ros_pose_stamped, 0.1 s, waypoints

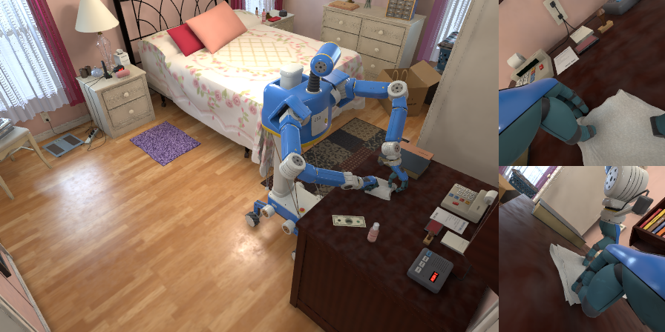R 542 -58 844, 21 38 -90, 43 79 44, 0, tips 21 44 80, 19 39 121, 6 44 75. L 623 32 854, -8 -12 -99, -99 -8 9, 26, tips 15 -26 124, 21 -67 125, 4 -68 125. Base. Camera 1011 -1387 2121, -55 51 -66, 69 72 -2
right_pose: {position: {x: 0.5416, y: -0.0580, z: 0.8442}, orientation: {x: 0.238, y: 0.945, z: 0.217, w: 0.055}}
right_gripper: {position: 0.0000}
right_thumb: {thumb_x: 0.0213, thumb_y: 0.0442, thumb_z: 0.0805}
right_index: {index_x: 0.0188, index_y: 0.0394, index_z: 0.1207}
right_middle: {middle_x: 0.0062, middle_y: 0.0437, middle_z: 0.0747}
left_pose: {position: {x: 0.6234, y: 0.0321, z: 0.8541}, orientation: {x: 0.736, y: -0.673, z: 0.012, w: 0.069}}
left_gripper: {position: 0.0260}
left_thumb: {thumb_x: 0.0153, thumb_y: -0.0264, thumb_z: 0.1242}
left_index: {index_x: 0.0208, index_y: -0.0672, index_z: 0.1254}
left_middle: {middle_x: 0.0038, middle_y: -0.0675, middle_z: 0.1253}
base: {forward: 0.0000, left: 0.0000, turn_left: 0.000}

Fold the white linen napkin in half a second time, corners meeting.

right_pose: {position: {x: 0.5426, y: -0.0580, z: 0.8442}, orientation: {x: 0.236, y: 0.947, z: 0.213, w: 0.056}}
right_thumb: {thumb_x: 0.0215, thumb_y: 0.0438, thumb_z: 0.0807}
right_index: {index_x: 0.0187, index_y: 0.0394, index_z: 0.1208}
right_middle: {middle_x: 0.0062, middle_y: 0.0437, middle_z: 0.0746}
left_pose: {position: {x: 0.6216, y: 0.0375, z: 0.8922}, orientation: {x: 0.736, y: -0.673, z: 0.012, w: 0.069}}
left_thumb: {thumb_x: 0.0154, thumb_y: -0.0260, thumb_z: 0.1248}
left_index: {index_x: 0.0208, index_y: -0.0671, index_z: 0.1254}
left_middle: {middle_x: 0.0037, middle_y: -0.0675, middle_z: 0.1254}
base: {forward: 0.0000, left: 0.0001, turn_left: 0.000}
